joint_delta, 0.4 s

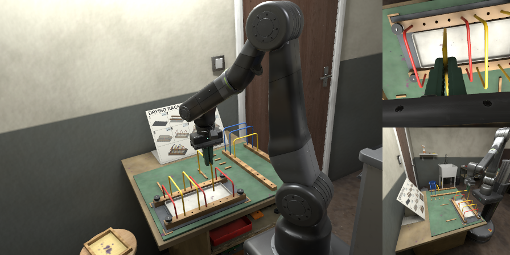R joints -26 18 104 -1 58 30, 417 99 204, 0 -1 -100, 7 100 -1, 5. Torso joints 459. Base. Camera -362 469 690, 86 -35 -37, -41 -91 -10

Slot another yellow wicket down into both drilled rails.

R478537537502421485495 B500500500
